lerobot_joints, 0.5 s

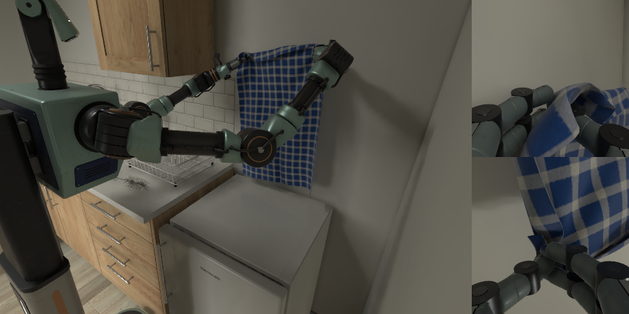R joints 70 44 63 80 -62 -123, 723 -489 663, 92 38 5, -39 92 6, 0, tips 0 -6 146, 12 4 148, -12 4 147. L joints 71 -21 42 97 -30 5, 783 -137 633, 56 -69 46, -80 -60 7, 0, tips 0 6 147, 12 -5 147, -12 -6 148. Torso joints 792. Camera -232 -759 683, 76 50 -41, 56 -83 2
{"right_j1.pos": 70.3, "right_j2.pos": 43.9, "right_j3.pos": 63.5, "right_j4.pos": 80.3, "right_j5.pos": -61.5, "right_j6.pos": -123.0, "right_grip.pos": 0, "right_thumb_x.pos": 0.0, "right_thumb_y.pos": -6.5, "right_thumb_z.pos": 145.8, "right_index_x.pos": 11.5, "right_index_y.pos": 4.2, "right_index_z.pos": 147.8, "right_middle_x.pos": -11.5, "right_middle_y.pos": 3.6, "right_middle_z.pos": 146.6, "left_j1.pos": 71.4, "left_j2.pos": -21.5, "left_j3.pos": 41.6, "left_j4.pos": 97.2, "left_j5.pos": -30.3, "left_j6.pos": 4.9, "left_grip.pos": 0, "left_thumb_x.pos": 0.0, "left_thumb_y.pos": 6.2, "left_thumb_z.pos": 146.9, "left_index_x.pos": 11.5, "left_index_y.pos": -5.4, "left_index_z.pos": 147.2, "left_middle_x.pos": -11.5, "left_middle_y.pos": -6.1, "left_middle_z.pos": 147.6, "t1.pos": 792.4}

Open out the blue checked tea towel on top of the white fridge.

{"right_j1.pos": 70.3, "right_j2.pos": 44.0, "right_j3.pos": 63.5, "right_j4.pos": 80.4, "right_j5.pos": -61.4, "right_j6.pos": -122.9, "right_grip.pos": 0, "right_thumb_x.pos": 0.0, "right_thumb_y.pos": 17.0, "right_thumb_z.pos": 132.0, "right_index_x.pos": 11.5, "right_index_y.pos": -16.7, "right_index_z.pos": 136.5, "right_middle_x.pos": -11.5, "right_middle_y.pos": -15.0, "right_middle_z.pos": 137.0, "left_j1.pos": 71.3, "left_j2.pos": -21.5, "left_j3.pos": 41.8, "left_j4.pos": 97.1, "left_j5.pos": -30.3, "left_j6.pos": 5.0, "left_grip.pos": 0, "left_thumb_x.pos": 0.0, "left_thumb_y.pos": -21.1, "left_thumb_z.pos": 130.5, "left_index_x.pos": 11.5, "left_index_y.pos": 14.8, "left_index_z.pos": 136.4, "left_middle_x.pos": -11.5, "left_middle_y.pos": 14.5, "left_middle_z.pos": 137.0, "t1.pos": 792.4}
